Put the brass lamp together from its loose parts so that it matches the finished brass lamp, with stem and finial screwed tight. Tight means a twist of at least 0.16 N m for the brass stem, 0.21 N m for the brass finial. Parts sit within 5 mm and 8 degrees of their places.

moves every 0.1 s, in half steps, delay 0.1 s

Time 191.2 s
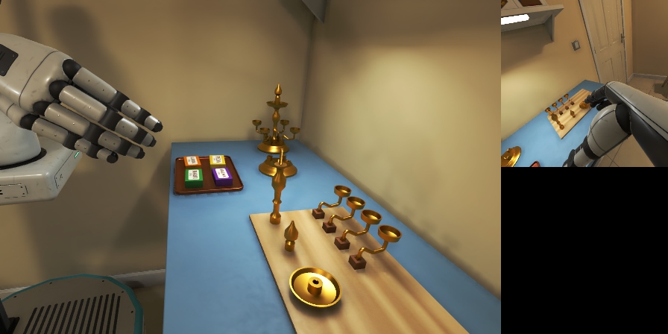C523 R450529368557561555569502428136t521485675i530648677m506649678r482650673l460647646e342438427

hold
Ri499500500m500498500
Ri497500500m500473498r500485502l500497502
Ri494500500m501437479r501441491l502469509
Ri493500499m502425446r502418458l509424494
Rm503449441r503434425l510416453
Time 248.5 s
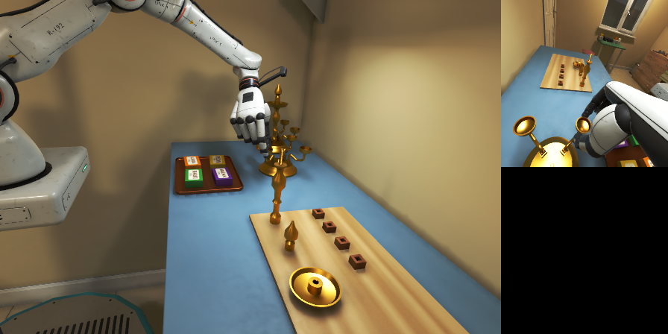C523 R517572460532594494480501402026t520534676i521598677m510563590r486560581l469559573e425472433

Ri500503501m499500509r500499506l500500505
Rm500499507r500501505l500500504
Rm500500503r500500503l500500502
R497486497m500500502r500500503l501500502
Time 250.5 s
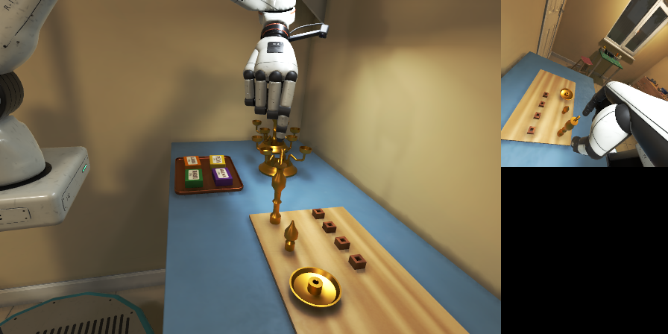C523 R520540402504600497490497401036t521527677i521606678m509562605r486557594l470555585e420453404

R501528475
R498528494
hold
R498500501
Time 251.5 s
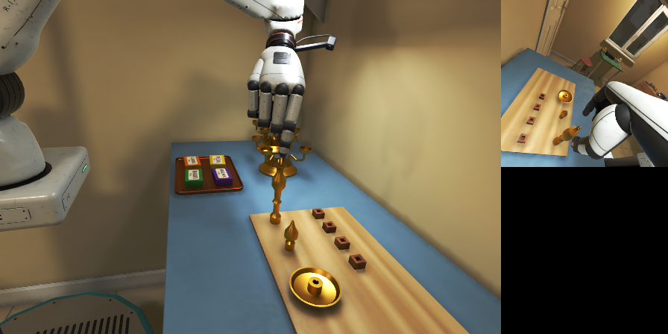C523 R521546395500600496491496400036t521527677i521606678m509562605r486557594l470555585e422454402

hold
hold
R496518501
R496538501
R498550501
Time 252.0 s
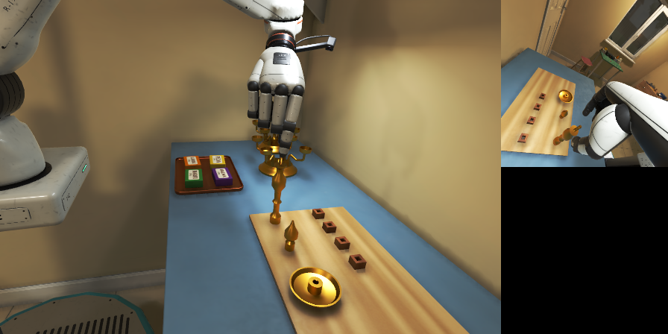C523 R520547396500600496491496400036t521527677i521606678m509562605r486557594l470555585e423454402

R499552498
R499542498
R498530501
R498516501
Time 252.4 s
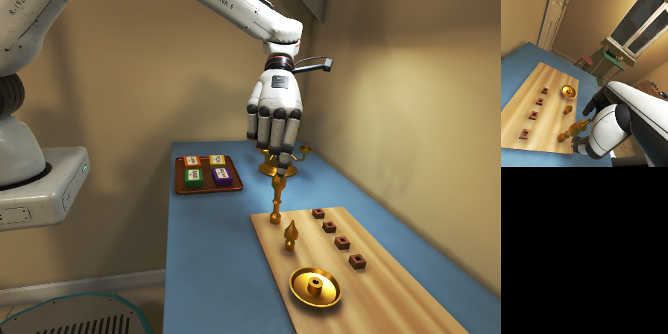C523 R521558396500600496491496400036t521527677i521606678m509562605r486557594l470555585e426456403

hold
hold
Rt500504500i500496500
Rt500506500i500494500
Rt500506500i500494500
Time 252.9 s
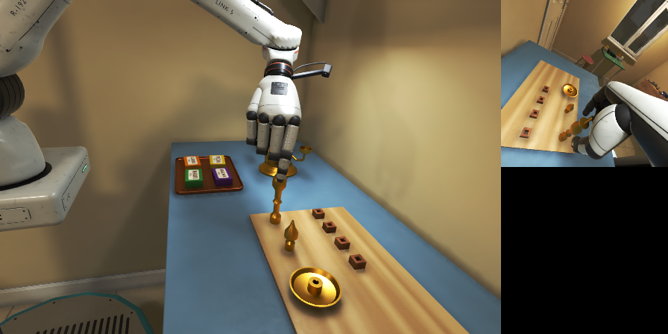C523 R521560396500600496491496400032t521530677i521604678m509562605r486557594l470555585e426457403

Rt500505500i500494500
Rt500505500i500494500
Rt500505500i500493500
Rt500505500i500493500
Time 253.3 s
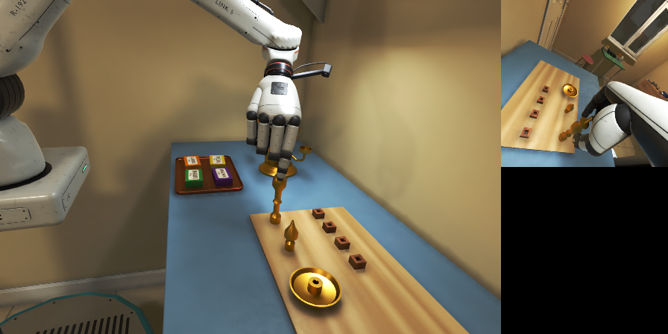C523 R521560396500600496491496400022t522537677i522597679m509562605r486557594l470555585e426457403

Rt500505500i500493500
Rt499505500i500493500
Rt500505500i501493500
Rt500506500i501493500
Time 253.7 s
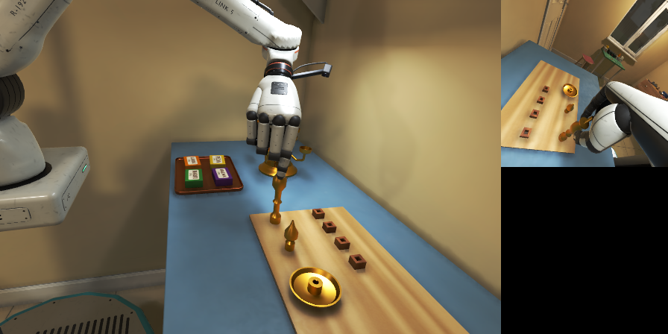C523 R521560396500600496491496400011t521543677i522588679m509562605r486557594l470555585e426457403

Rt500506499i501493499
Rt500501499i500497499
Rt501507498i501492497m500500499r500500499l500500499
Rt501514496i502486495m500499495r500500496l500500496
